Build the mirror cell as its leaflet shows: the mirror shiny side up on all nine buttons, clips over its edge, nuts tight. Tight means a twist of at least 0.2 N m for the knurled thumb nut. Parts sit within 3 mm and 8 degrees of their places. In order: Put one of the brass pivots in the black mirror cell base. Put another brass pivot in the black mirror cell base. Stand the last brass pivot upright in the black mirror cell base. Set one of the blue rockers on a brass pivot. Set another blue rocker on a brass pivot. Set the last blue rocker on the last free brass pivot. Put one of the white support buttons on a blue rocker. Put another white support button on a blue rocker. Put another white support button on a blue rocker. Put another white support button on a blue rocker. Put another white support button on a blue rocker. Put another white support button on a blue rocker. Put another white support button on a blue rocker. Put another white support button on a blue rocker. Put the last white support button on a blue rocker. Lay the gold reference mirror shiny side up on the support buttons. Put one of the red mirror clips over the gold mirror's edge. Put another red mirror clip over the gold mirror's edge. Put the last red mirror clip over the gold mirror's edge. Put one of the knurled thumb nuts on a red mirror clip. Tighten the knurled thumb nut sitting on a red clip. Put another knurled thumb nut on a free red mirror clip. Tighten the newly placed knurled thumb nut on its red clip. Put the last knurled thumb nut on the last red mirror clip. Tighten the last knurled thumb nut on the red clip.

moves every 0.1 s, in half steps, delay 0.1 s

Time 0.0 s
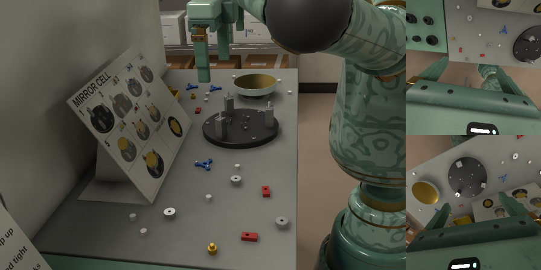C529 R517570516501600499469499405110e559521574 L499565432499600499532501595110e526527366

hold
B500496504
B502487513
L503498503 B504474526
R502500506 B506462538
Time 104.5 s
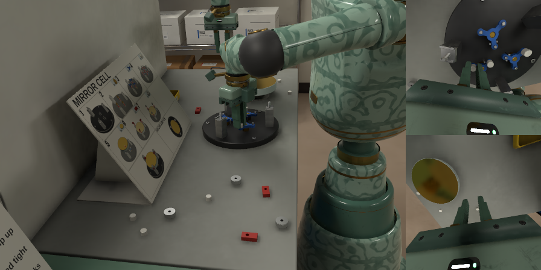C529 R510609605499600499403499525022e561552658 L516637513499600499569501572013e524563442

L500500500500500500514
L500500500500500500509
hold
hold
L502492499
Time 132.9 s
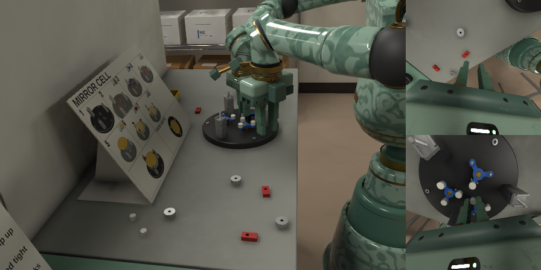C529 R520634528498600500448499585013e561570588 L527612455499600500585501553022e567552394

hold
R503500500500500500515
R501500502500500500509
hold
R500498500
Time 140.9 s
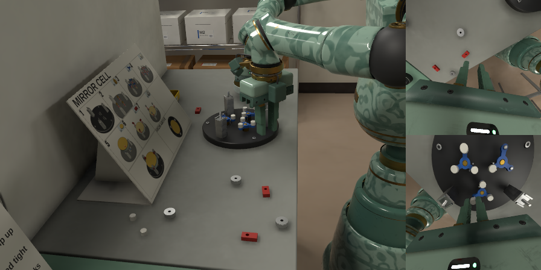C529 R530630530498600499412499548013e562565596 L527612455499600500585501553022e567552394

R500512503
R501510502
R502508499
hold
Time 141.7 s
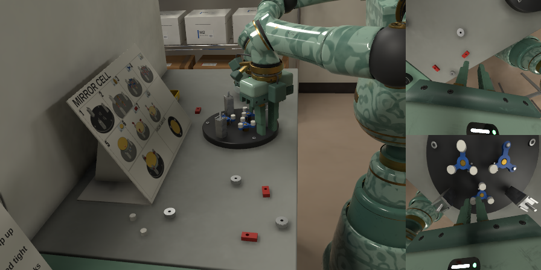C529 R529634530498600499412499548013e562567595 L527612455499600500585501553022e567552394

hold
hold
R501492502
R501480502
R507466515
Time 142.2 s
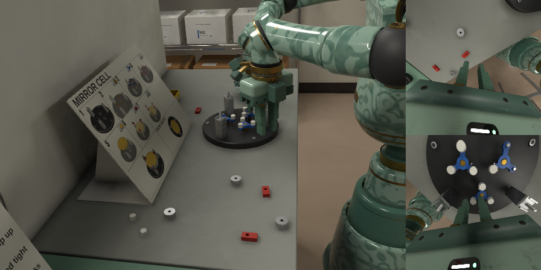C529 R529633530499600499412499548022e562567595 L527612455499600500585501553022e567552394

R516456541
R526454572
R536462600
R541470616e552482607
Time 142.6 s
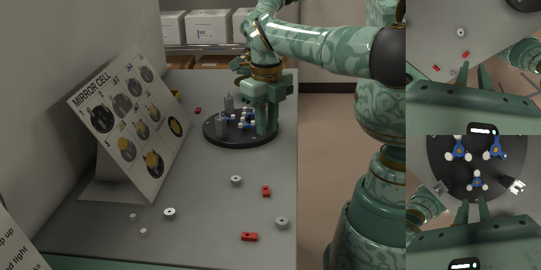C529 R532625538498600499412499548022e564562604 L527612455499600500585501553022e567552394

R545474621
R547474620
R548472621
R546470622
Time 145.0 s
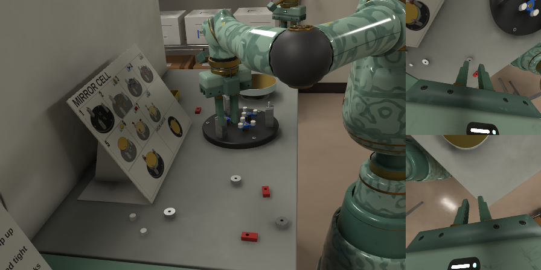C529 R571608618498600499425499566022e641552643 L504612471499600500594501533022e530552402

hold
hold
hold
hold
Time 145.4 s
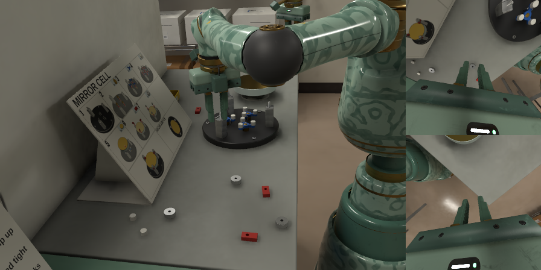C529 R574608618498600500428499569022e644552640 L501611475499600500596501528022e523552405

hold
hold
hold
L494502489
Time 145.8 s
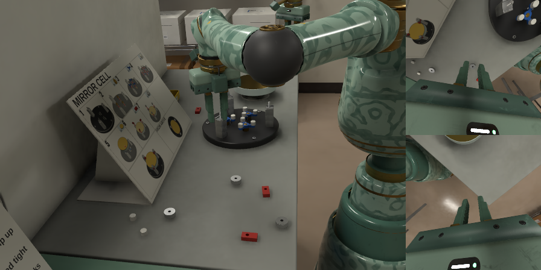C529 R574608618498600500428499569022e644552640 L500612475499600500596501529022e523552405

L481508474500500500505
L465516451
L451522431
L436528413
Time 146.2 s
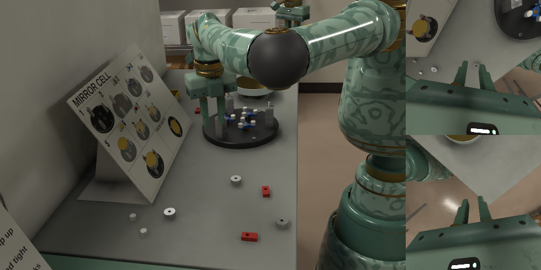C529 R574608618498600500428499569022e644552640 L497613470499600500596501529027e525554402

L426532400
L421536394
L418538394498500501504
L421538394
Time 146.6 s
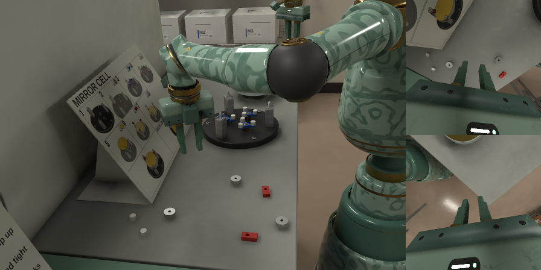C529 R574608618498600500428499569022e644552640 L482620450499600500596501529027e531556397

L423538397
L425536399
L431534409e475506523
L446534431
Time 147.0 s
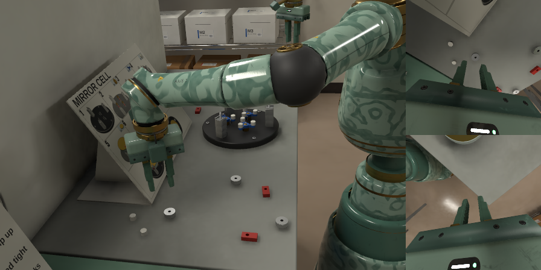C529 R574608618498600500428499569022e644552640 L466628429500600500596500528031e530559398

L462534451
L481534474
L493530488
L499518498
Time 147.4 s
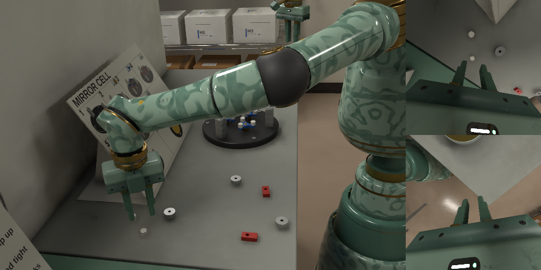C529 R574608618498600500428499569022e644552640 L457636417499600500596501529031e525561403

L500506500
hold
hold
L500508503
L500520503
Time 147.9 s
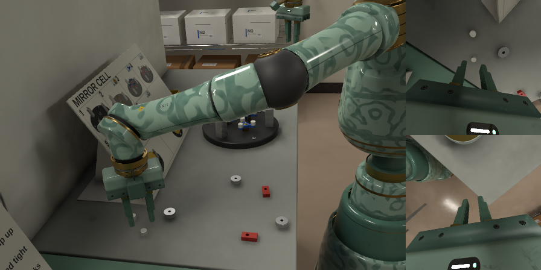C529 R574608618498600500428499569022e644552640 L457638417499600500596501528031e525562403

L498530504
L498534504
L500530503
L501522502501500502500
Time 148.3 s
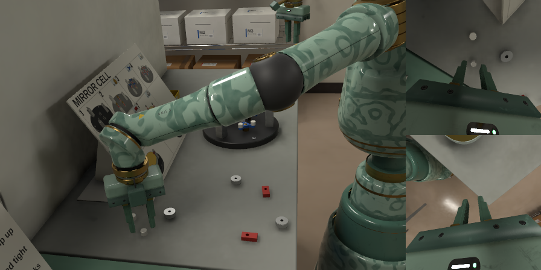C529 R574608618498600500428499569022e644552640 L457644418499600500596501529031e523564405

L500510500
L502504499
hold
hold
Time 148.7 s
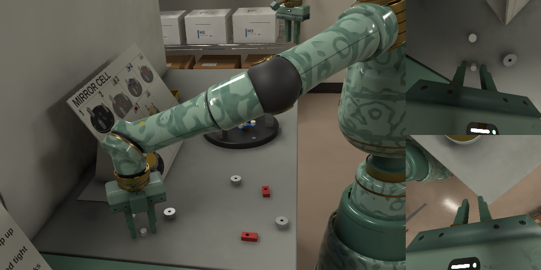C529 R574608618498600500428499569022e644552640 L457647418498600500596502529031e523565406

hold
L500498500500500500469
hold
hold
hold
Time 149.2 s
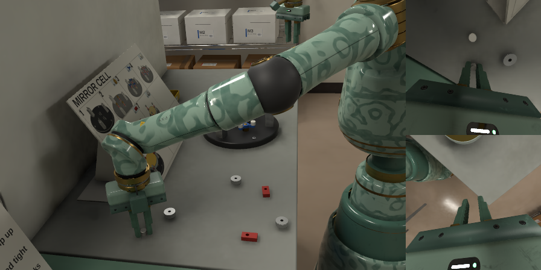C529 R574608618498600500428499569022e644552640 L457647418498600500596502529013e523565406

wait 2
L501486502
L504474507
L514462533
L528458562
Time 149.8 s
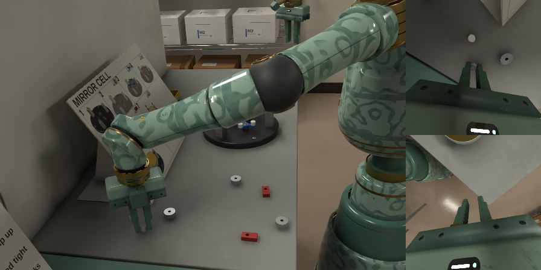C529 R574608618498600500428499569022e644552640 L457644419498600500596502529013e524564405

L540460589
L547464607
L550470614e492484506
L553472617e486484514
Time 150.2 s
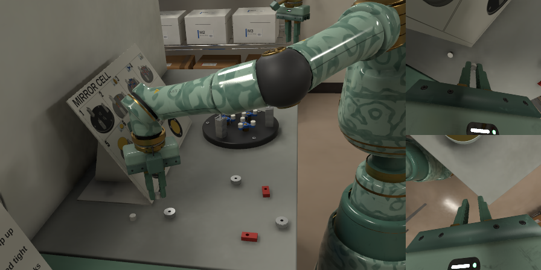C529 R574608618498600500428499569022e644552640 L465636438497600500596502529013e526561402

L551474619
L549474623
L549476623
L551474621
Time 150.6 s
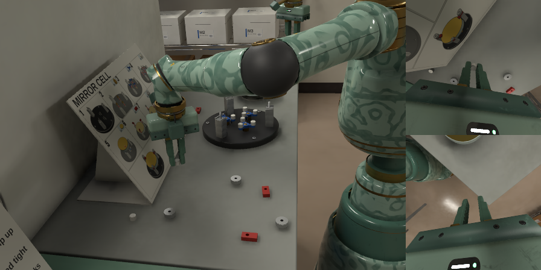C529 R574608618498600500428499569022e644552640 L476630463498600500596502529013e522558406

L548472618
L548470618e460480571
L548472618e461480579
L550474620e463478590
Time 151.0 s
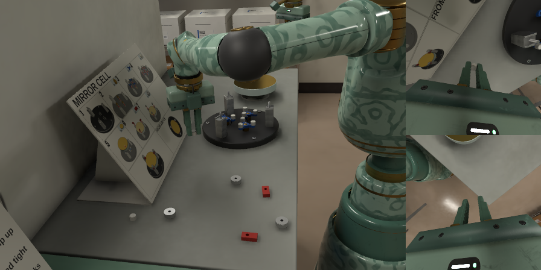C529 R574608618498600500428499569022e644552640 L486624488498600500596502529013e514556419

L551476619
L553474617
L553480615
L550488614
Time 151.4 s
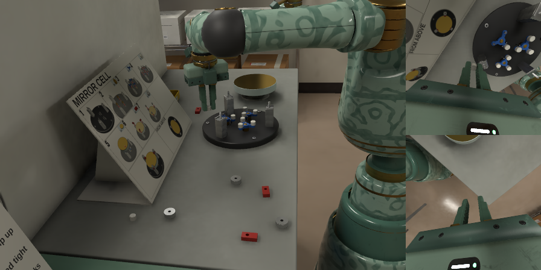C529 R574608618498600500428499569022e644552640 L497620513498600500596502529013e507551439

L541514601
L536540582
L522554549
L508552519
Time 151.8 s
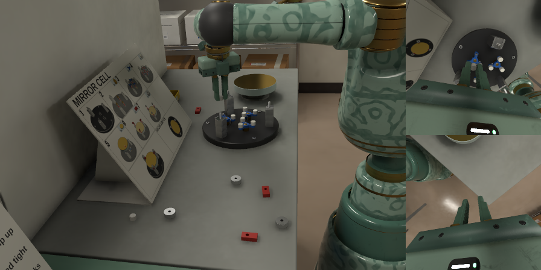C529 R574608619498600500428499569022e644552640 L505624533498600499596502528013e505552460

L500544503
L500532500
L500516500
hold
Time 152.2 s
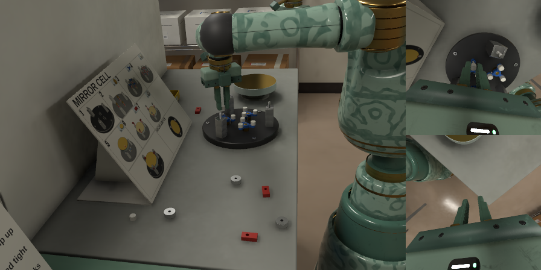C529 R574608618498600500428499569022e644552640 L505632534498600500596502528013e506558463

L500500497
hold
hold
hold
L500504500
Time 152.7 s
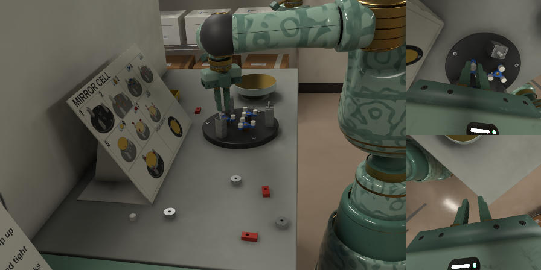C529 R574608618498600500428499569022e644552640 L505633534498600500596502529013e506558463

L500510500
L500512500
L499512498
L500510497
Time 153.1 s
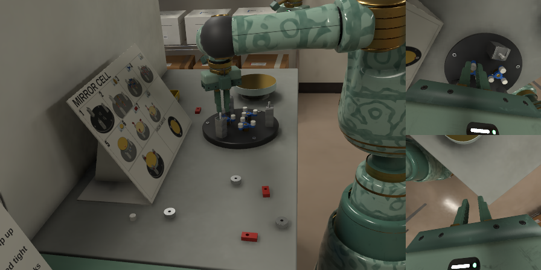C529 R574608618498600500428499569022e644552640 L505635534498600500596502529013e506559463

L503510497
L503508497
L502506499
hold
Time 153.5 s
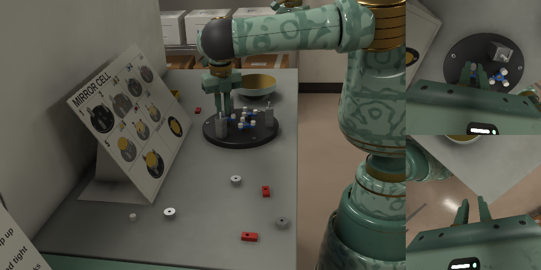C529 R574608618498600500428499569022e644552640 L505636534498600500596502529013e506561463

hold
hold
L502502496499500498515
L502502496499500498509
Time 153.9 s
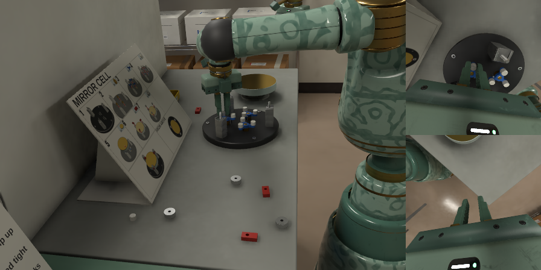C529 R574608618498600500428499569022e644552640 L505637534498600501596502529015e506561463

hold
L500498500
L500490500
L500480500
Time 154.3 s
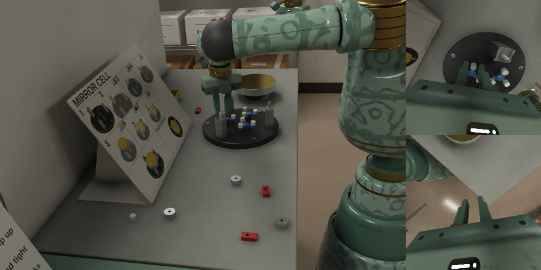C529 R574608618498600500428499569022e644552640 L505637533499600500596501529022e506561463

L497460497
L494434489
L482422466501500502500
L467426434503500500500
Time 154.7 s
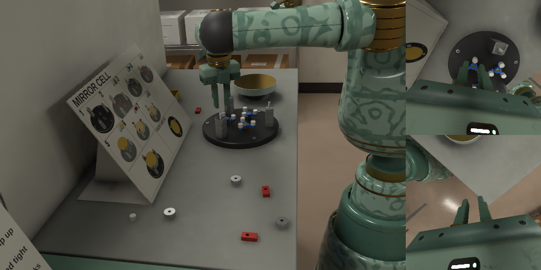C529 R574608618498600500428499569022e644552640 L504627532499600500596501528022e505556461

L451448409503500500505
L442476395503500500500
L438496387503500500500
L437502386503500500500
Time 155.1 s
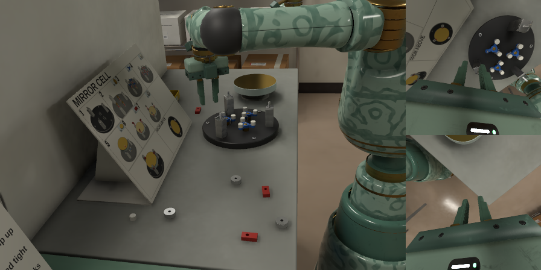C529 R574608618498600499428499569022e644552640 L494618513498600503596501529027e506551443

L439502385504500502500
L440502383504500502500
L440502383
L439502385503500500500
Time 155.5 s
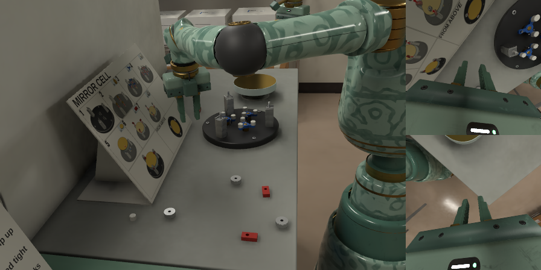C529 R574608618498600499428499569022e644552640 L481618489497600507596501528027e512554422

L440504389504500502500e534504444
L438506390
L438506387503500503504
L441504388504500502500
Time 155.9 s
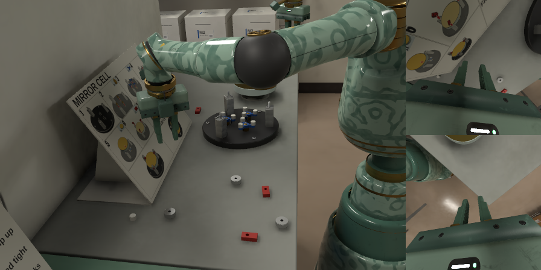C529 R574608618498600500428499569022e644552640 L468619465497600509596501528027e519555410

L441504391504498502500
L439510392503498503500
L446526400503500503500
L454548416
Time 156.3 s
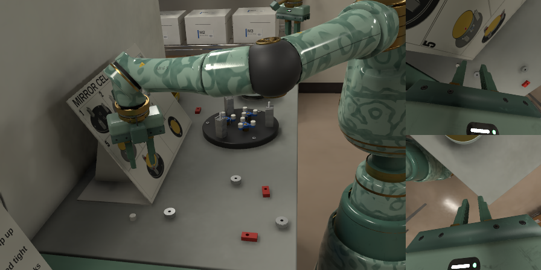C529 R574608618498600500428499569022e644552640 L455621442496599512596501529031e523557406

L468562439501500502500
L482562466501500502503
L493550488
L497540500498500501496e495506512
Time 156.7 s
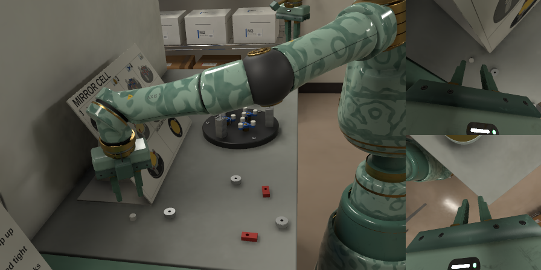C529 R574608618498600500428499569022e644552640 L449633431496599514596500528034e521562409

L500526503e496500508
Le500500503
L501502502
hold
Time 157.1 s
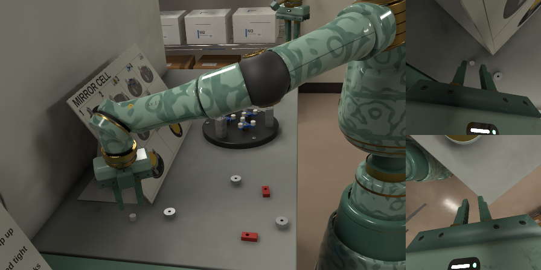C529 R574608618498600500428499569022e644552640 L449638431495599513596501528030e519564410

hold
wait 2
L500508500
L500516500
L500526500
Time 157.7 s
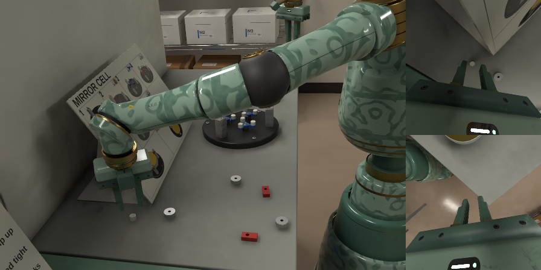C529 R574608618498600500428499569022e644552640 L449639431495599513596501528030e519564411

L499532498
L500530500
L500520500
L502510499
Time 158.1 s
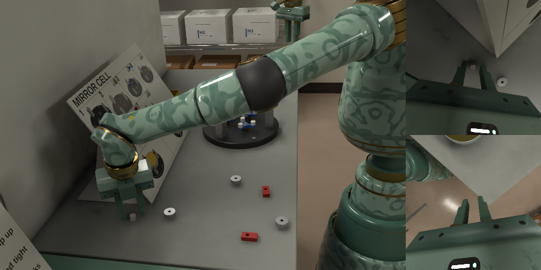C529 R574608618498600500428499569022e644552640 L449645431495599513596501528030e518567413

L500502500
L500500500
L500500500501498502470
hold
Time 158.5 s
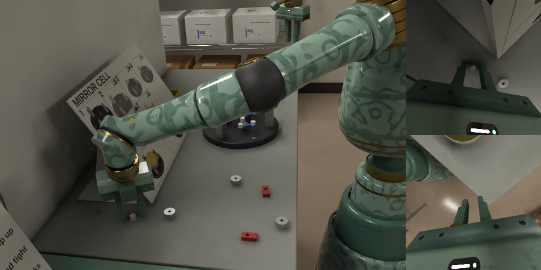C529 R574608618498600500428499569022e644552640 L449646431495599513596501528025e518568413

L502500499500500500500
hold
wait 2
L500488500
L500472500
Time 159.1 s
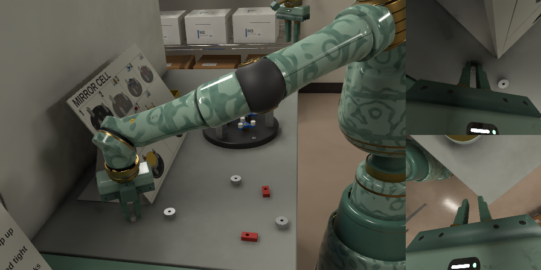C529 R574608618498600500428499569022e644552640 L449646431495599514596501529013e518568413

L501444502
L506422511
L514408530
L528406552
